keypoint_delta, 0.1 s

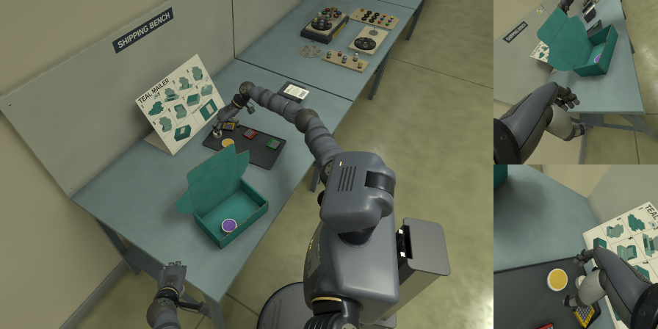R -97 1065 1075, 0 100 0, -95 0 -31, 72, tips 15 4 125, 24 90 126, 7 91 125, -10 40 66, -21 39 60. L -215 1019 355, -10 98 17, -3 17 -99, 40, tips 14 -19 124, 21 -74 126, 4 -74 125, -13 -75 121, -27 -77 109. Base. Camera 1152, -1 77 63, 100 1 0

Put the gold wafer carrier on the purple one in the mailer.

R498517494496500499505501502t500500500i500500500m500500500r500500500l500500500 L500500500499500505499501496t500500500i500501500m500501500r500500500l500500500
